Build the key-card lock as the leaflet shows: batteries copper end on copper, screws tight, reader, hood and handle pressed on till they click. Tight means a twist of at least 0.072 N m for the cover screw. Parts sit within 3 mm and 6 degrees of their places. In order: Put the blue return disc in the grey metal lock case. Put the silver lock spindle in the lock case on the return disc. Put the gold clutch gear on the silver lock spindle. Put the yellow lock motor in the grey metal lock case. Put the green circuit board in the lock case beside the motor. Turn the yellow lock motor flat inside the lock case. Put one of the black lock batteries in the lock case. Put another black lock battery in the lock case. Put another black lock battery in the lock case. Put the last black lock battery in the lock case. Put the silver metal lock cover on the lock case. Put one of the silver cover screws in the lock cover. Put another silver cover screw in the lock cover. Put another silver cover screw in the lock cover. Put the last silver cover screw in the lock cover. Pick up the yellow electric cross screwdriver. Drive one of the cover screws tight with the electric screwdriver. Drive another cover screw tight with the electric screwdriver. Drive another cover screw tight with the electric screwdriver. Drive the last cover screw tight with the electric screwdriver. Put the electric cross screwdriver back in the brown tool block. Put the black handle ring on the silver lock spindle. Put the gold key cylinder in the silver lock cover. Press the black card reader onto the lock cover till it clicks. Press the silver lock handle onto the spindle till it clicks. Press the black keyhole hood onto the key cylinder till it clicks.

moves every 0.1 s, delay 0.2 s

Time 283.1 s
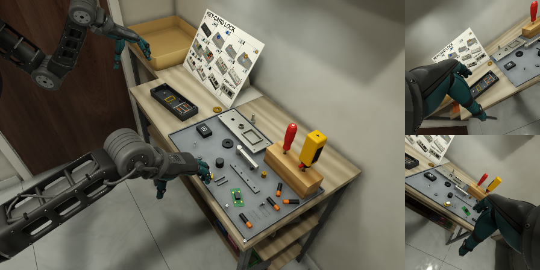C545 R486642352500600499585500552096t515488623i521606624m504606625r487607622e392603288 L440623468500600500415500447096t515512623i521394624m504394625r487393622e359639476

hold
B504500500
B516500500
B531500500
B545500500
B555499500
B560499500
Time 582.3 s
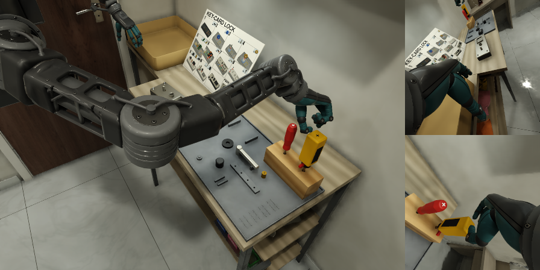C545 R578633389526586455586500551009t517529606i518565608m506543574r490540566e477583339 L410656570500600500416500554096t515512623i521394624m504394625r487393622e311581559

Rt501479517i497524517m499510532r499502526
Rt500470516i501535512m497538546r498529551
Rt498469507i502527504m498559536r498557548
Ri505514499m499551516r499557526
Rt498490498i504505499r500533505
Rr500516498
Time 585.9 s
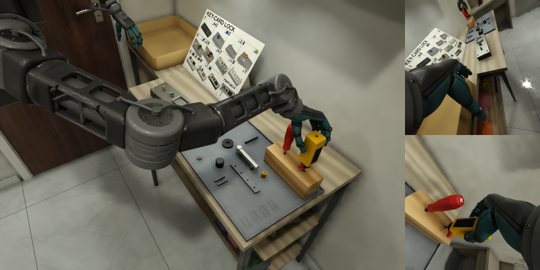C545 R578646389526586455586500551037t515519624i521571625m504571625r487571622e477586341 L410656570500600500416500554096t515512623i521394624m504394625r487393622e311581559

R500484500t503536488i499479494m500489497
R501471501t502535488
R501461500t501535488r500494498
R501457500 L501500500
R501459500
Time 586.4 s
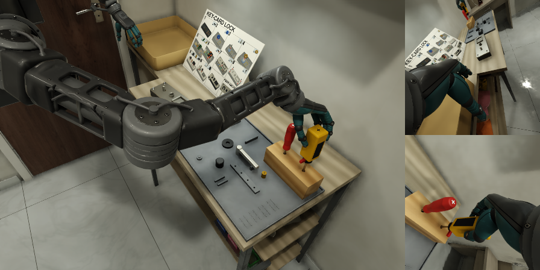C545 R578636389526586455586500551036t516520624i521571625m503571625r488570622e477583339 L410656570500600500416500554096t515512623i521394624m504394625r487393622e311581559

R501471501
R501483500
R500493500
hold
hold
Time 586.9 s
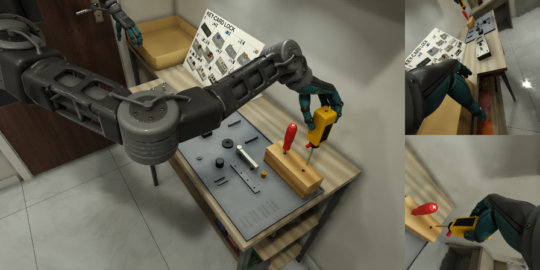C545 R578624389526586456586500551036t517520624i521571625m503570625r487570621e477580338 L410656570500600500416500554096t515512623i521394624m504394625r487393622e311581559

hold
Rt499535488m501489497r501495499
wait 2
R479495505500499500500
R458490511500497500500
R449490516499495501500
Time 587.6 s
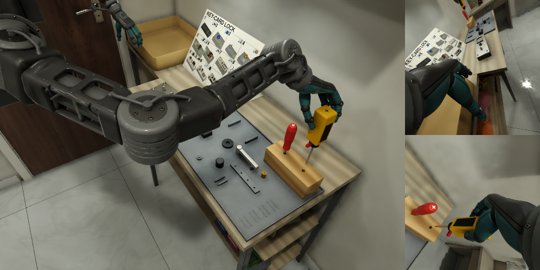C545 R575623390526586456586500551036t516520624i521571625m504571626r488570622e476580337 L410656571500600500416500554096t515512623i521394624m504394625r487393622e311581559

R453491520499495501500
R458493528500495501500e495494492
R461497535500494501500
R464499540500494501500
R465501542500494501500
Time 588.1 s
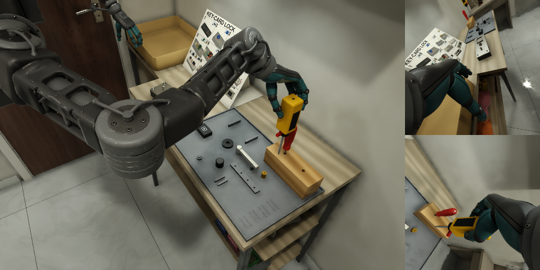C545 R553620400529586458581501558036t516520624i521571625m504571626r488570622e471577330 L410656570500600500416500554096t515512623i521394624m504394625r487393622e311581559

R466501543500494500500
R467501542500493500500
R466502541500493501500
R465502540500494501500e512503522
R463502539499494501500e512503523
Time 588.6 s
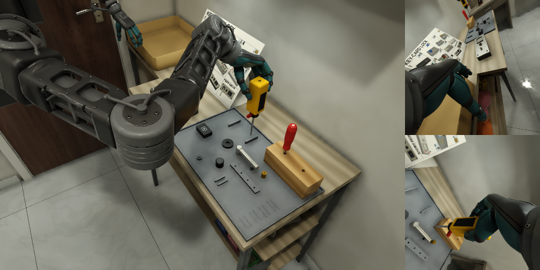C545 R534621424534586462573501568036t516520624i521571625m504571626r488570622e477581338 L410656570500600500416500554096t515512623i521394624m504394625r487393622e311581559

R462503539499494500500e512505526
R461504538500494500500t499535488m501489496e511505526
R461504536500493501500
R460504535500493501500
R459506535500494501500
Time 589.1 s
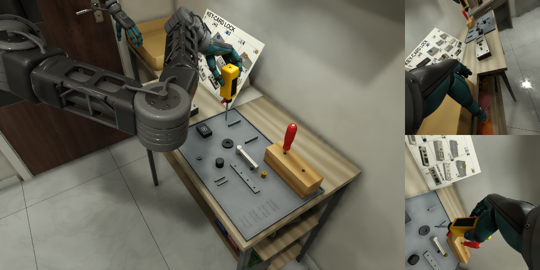C545 R516623443537586465566502575036t515520624i521571625m504571625r488570622e482583352 L410656571500600500416500554096t515512623i521394624m504394625r487393622e311582559

R459506535500494500500
R459506534500494500500
R460508534500494500500e504507538
R461511534499494501500e502507540
R462515533499494501500e499510540
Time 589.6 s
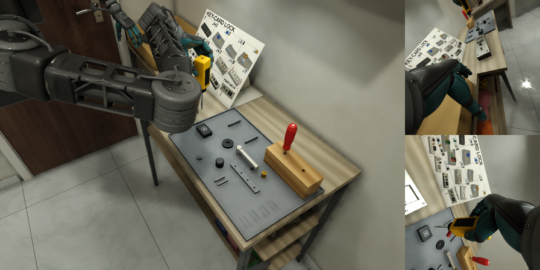C545 R492627463541586470556503583036t515520624i521571625m505571625r488570622e486588370 L410656570500600500416500554096t515512623i521394624m504394625r487393622e311582559

R465518530500495500500e497512536
R477516519500496500500
R491510508
R499504501
hold
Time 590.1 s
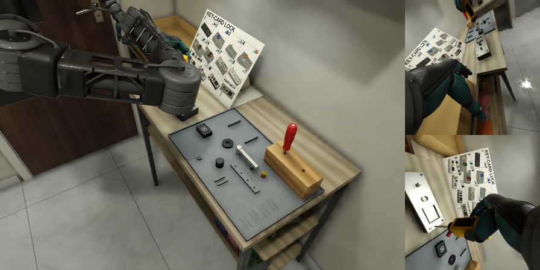C545 R478635475542586472550504587036t515520624i521571625m505571625r488570622e484593385 L410656571500600500416500554096t515512623i521394624m504394625r487393622e311581559

R500500500
hold
hold
hold
hold
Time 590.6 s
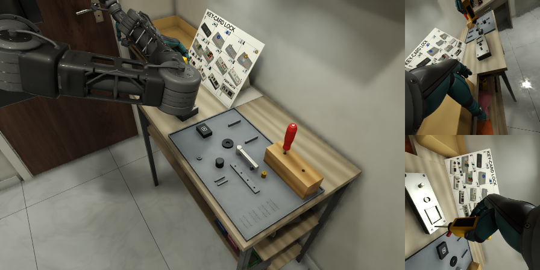C545 R478635475542586472549504587036t515520624i521571625m505571625r488570622e484593385 L410656570500600500416500554096t515512623i521394624m504394625r487393622e311581559

R500501494
R501503489
R502505490
R502505497
R502504501
R502503501
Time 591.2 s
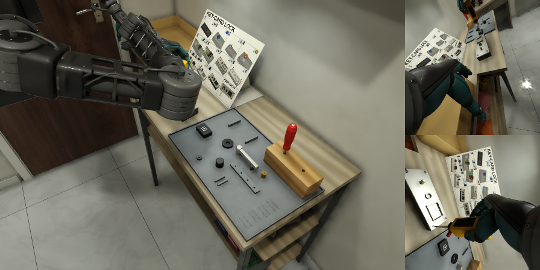C545 R479637472542586472550504587036t515520624i521571625m505571625r488570622e484594381 L410656570500600500416500554096t515512623i521394624m504394625r487393622e311581559

R503502500
R503502500
R501503500
R500505500
hold
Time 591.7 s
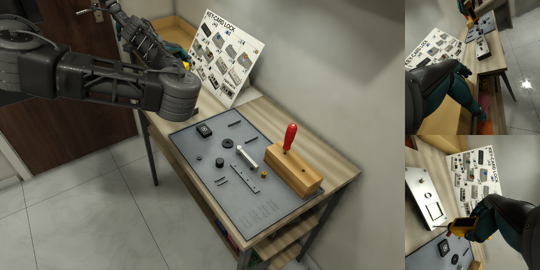C545 R480639472542586472550504587036t514520624i521570625m505571625r488571622e484594381 L410656571500600500416500554096t515512623i521394624m504394625r487393622e311581559

hold
hold
hold
R498504499
hold
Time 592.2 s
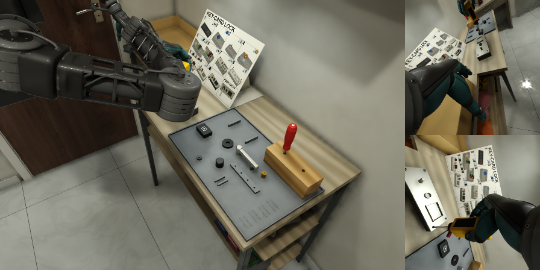C545 R480639473543586473549503587036t513519624i521570625m505571625r488571622e484595381 L410656571500600500416500554096t515512623i521394624m504394625r487393622e311581559

Rt503536488i500481494
hold
hold
hold
hold
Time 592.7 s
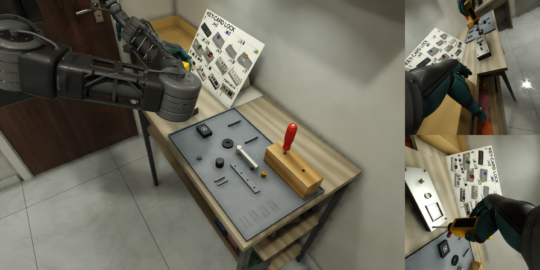C545 R480639473543586473549503587036t513519624i521570625m505571625r488571622e484595381 L410656571500600500416500554096t515512623i521394624m504394625r487393622e311581559

R499504498t504536488r500493498
hold
hold
hold
R499504499
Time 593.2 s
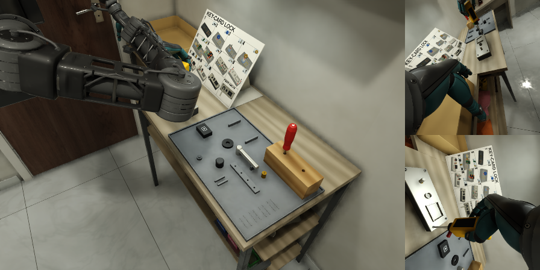C545 R480639473543586473549503587036t514519624i521570625m505570625r488571622e484595381 L410656571500600500416500554096t515512623i521394624m504394625r487393622e311581559

hold
hold
Rt505536488r500494498
hold
R499505498
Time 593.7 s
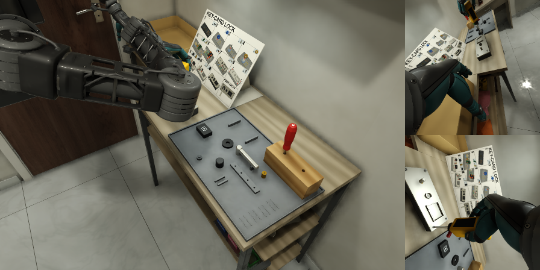C545 R480640473543586473549503587036t514519624i521570625m505570625r487570621e484595381 L410656571500600500416500554096t515512623i521394624m504394625r487393622e311581559

hold
hold
hold
hold
hold
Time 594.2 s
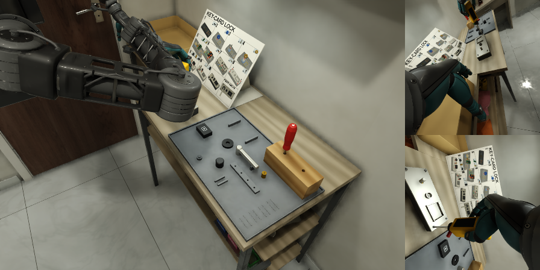C545 R480640473543586473549503587036t514519624i521570625m505570625r487570621e484595381 L410656571500600500416500554096t515512623i521394624m504394625r487393622e311581559

hold
R499505499
hold
hold
hold
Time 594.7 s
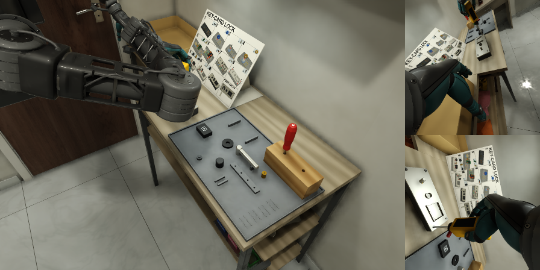C545 R479640473543586473549503587036t514519624i521570625m505570625r487570621e484595381 L410656571500600500416500554096t515512623i521394624m504394625r487393622e311581559

hold
hold
hold
hold
R500505498
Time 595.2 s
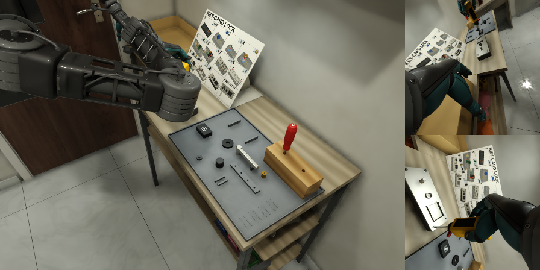C545 R479640473543586472549503587036t515519624i521570625m505570625r487570621e484595381 L410656571500600500416500554096t515512623i521394624m504394625r487393622e311581559

hold
hold
R499505499t506536488m500490497r500495499
hold
hold
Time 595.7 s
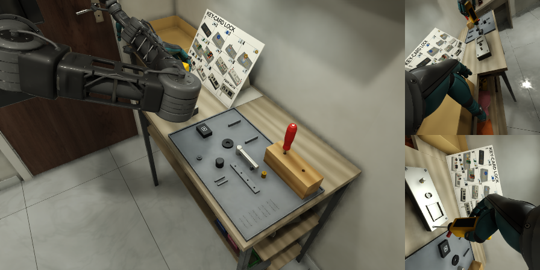C545 R480640473543586472549503587036t515519624i521570625m505570625r487570621e484595381 L410656571500600500416500554096t515512623i521394624m504394625r487393622e311581559

hold
hold
hold
hold
hold
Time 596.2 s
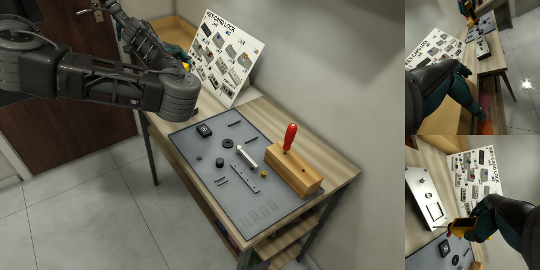C545 R480640473542586472549504587036t515519624i521570625m504570625r487570621e484595381 L410656571500600500416500554096t515512623i521394624m504394625r487393622e311581559

hold
hold
hold
hold
hold
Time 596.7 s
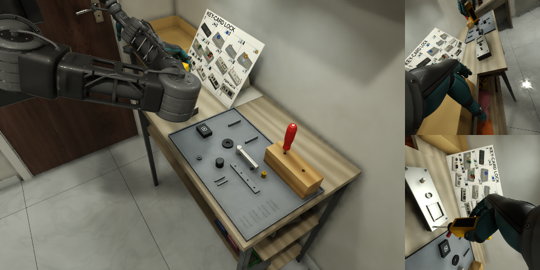C545 R480640473543586472549504587036t514519624i522569625m504570625r487571621e484595381 L410656570500600500416500554096t515512623i521394624m504394625r487393622e311581559

hold
Rt510538487i498485496
Rt512540487i498488497m500493498
hold
Rt514540487r500495499
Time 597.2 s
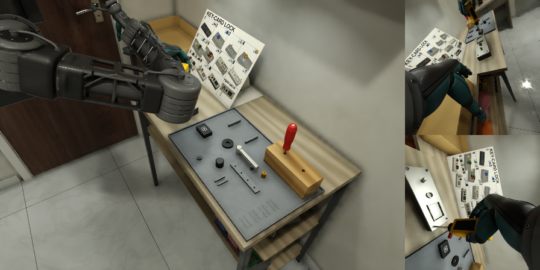C545 R479641472544586474548503588036t510516624i521566624m505569624r487571621e484595380 L410656570500600500416500554096t515512623i521394624m504394625r487393622e311581559

hold
R499502499499498501500t515540487
R498502498499493501500
R498501498500491501500t515541486i500487496
R498501498500491501500
R498500499500494500500i499484496m499491498
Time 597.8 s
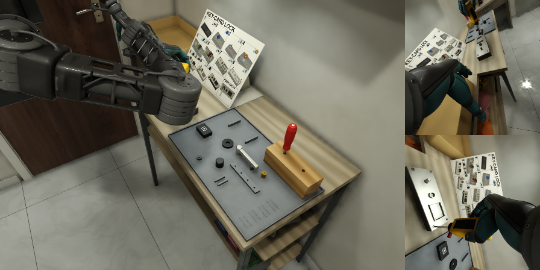C545 R479640472546586478538503592036t514518624i521568625m505570625r487571621e484594377 L411656570500600500416500554096t515512623i521394624m504394625r487393622e311581559

R499500499500497500500t510538487i499482495
R499500500500498500500
R499500500500498500500
R499500500500498500500
R500500500501498500500t507536487i499480494
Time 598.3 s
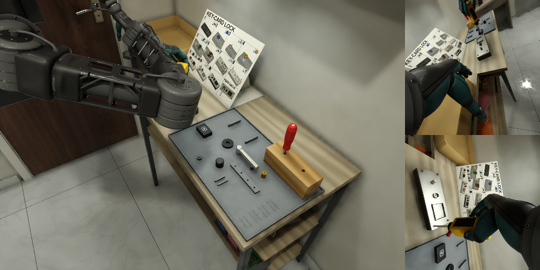C545 R479640472547586482529504596036t517520624i521570625m503570625r487570621e484593374 L410656570500600500416500554096t515512623i521394624m504394625r487393622e311581559

R500500500501498500500
R500500500501498500500
R500500500500498500500
R500500500500498500500t505536488r501495499
R500500500501497500500
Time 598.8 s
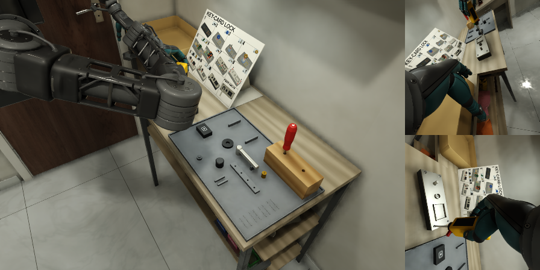C545 R479640472548586484525504597035t518520624i521571625m503570625r487570621e484593372 L410656570500600500416500554096t515512623i521394624m504394625r487393622e311581559

R500500500501497500500t503535488
R500500500501497500500
R499500500501497499500
R499500500501497499500e501495496
Rt501535488m501490496e501496497
